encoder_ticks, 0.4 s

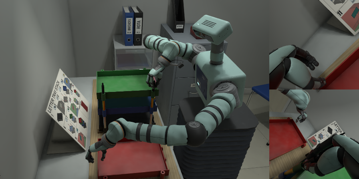R joints 111 29 -58 111 110 -116 120, 391 100 299, 2 3 -100, 91 40 4, 6, tips 13 28 105, 19 47 106, 3 46 104. L joints 76 68 -69 74 86 -58 50, 663 370 92, 0 0 -100, -100 -6 0, 29, tips 12 -18 104, 18 -60 105, 4 -60 105. Torso joints 215. Base. Camera 564 1072 888, -7 -85 -53, -100 6 3
3315,2376,1386,3316,3294,729,3418,6,13,28,105,19,47,106,3,46,104,2909,2820,1265,2887,3031,1390,2615,29,12,-18,104,18,-60,105,4,-60,105,215,0,0,2048

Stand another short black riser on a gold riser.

3315,2376,1386,3316,3294,729,3418,18,13,21,105,18,56,106,3,54,104,2909,2820,1265,2887,3031,1390,2615,29,12,-18,104,18,-60,105,4,-59,105,215,0,0,2048
